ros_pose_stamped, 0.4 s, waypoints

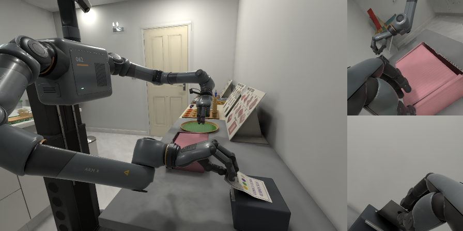R 690 -242 119, 79 -2 -62, 62 -1 79, 0, tips 17 42 122, 24 54 124, 6 54 124, -13 47 120. L 594 161 131, -1 -14 -99, 2 99 -14, 23, tips 16 -27 123, 25 -67 125, 6 -66 125, -13 -40 67. Base. Camera 638 -622 362, -23 94 -25, 97 23 -2
right_pose: {position: {x: 0.6902, y: -0.2424, z: 0.1190}, orientation: {x: 0.641, y: 0.630, z: 0.306, w: 0.313}}
right_gripper: {position: 0.0000}
right_thumb: {thumb_x: 0.0166, thumb_y: 0.0418, thumb_z: 0.1221}
right_index: {index_x: 0.0241, index_y: 0.0537, index_z: 0.1241}
right_middle: {middle_x: 0.0056, middle_y: 0.0537, middle_z: 0.1241}
right_ring: {ring_x: -0.0126, ring_y: 0.0475, ring_z: 0.1199}
left_pose: {position: {x: 0.5937, y: 0.1611, z: 0.1309}, orientation: {x: -0.008, y: -0.997, z: 0.072, w: 0.002}}
left_gripper: {position: 0.0230}
left_thumb: {thumb_x: 0.0165, thumb_y: -0.0270, thumb_z: 0.1234}
left_index: {index_x: 0.0253, index_y: -0.0666, index_z: 0.1246}
left_middle: {middle_x: 0.0056, middle_y: -0.0663, middle_z: 0.1245}
left_ring: {ring_x: -0.0131, ring_y: -0.0403, ring_z: 0.0668}
base: {forward: 0.0000, left: 0.0000, turn_left: 0.000}

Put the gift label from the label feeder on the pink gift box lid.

right_pose: {position: {x: 0.6980, y: -0.2389, z: 0.1769}, orientation: {x: 0.643, y: 0.631, z: 0.304, w: 0.310}}
right_thumb: {thumb_x: 0.0187, thumb_y: 0.0549, thumb_z: 0.1170}
right_index: {index_x: 0.0232, index_y: 0.0462, index_z: 0.1211}
right_middle: {middle_x: 0.0056, middle_y: 0.0487, middle_z: 0.1218}
right_ring: {ring_x: -0.0130, ring_y: 0.0481, ring_z: 0.1200}
left_pose: {position: {x: 0.5939, y: 0.1612, z: 0.1306}, orientation: {x: -0.005, y: -0.998, z: 0.069, w: 0.001}}
left_gripper: {position: 0.0229}
left_thumb: {thumb_x: 0.0170, thumb_y: -0.0270, thumb_z: 0.1230}
left_index: {index_x: 0.0255, index_y: -0.0673, index_z: 0.1242}
left_middle: {middle_x: 0.0056, middle_y: -0.0663, middle_z: 0.1234}
left_ring: {ring_x: -0.0131, ring_y: -0.0400, ring_z: 0.0667}
base: {forward: 0.0000, left: 0.0000, turn_left: -0.001}
